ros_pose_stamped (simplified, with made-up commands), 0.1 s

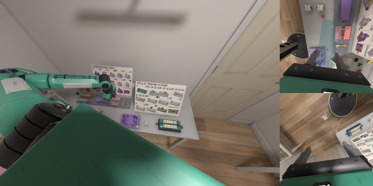R 406 -410 495, 0 0 -100, 0 100 0, 110. L 377 424 212, 1 0 -100, 98 18 1, 57. Base. Head 29 52. Camera 119 36 825, 54 30 -78, 48 -88 0
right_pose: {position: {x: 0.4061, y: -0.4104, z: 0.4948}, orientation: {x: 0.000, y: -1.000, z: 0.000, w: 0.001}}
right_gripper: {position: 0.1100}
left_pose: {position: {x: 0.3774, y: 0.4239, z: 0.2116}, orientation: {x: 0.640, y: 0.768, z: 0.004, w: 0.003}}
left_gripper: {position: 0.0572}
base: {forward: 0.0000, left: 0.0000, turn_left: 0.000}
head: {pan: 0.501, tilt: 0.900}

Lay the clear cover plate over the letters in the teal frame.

right_pose: {position: {x: 0.4063, y: -0.4104, z: 0.4947}, orientation: {x: 0.000, y: -1.000, z: 0.001, w: 0.001}}
left_pose: {position: {x: 0.3898, y: 0.3752, z: 0.2087}, orientation: {x: 0.632, y: 0.775, z: 0.003, w: 0.002}}
left_gripper: {position: 0.0472}
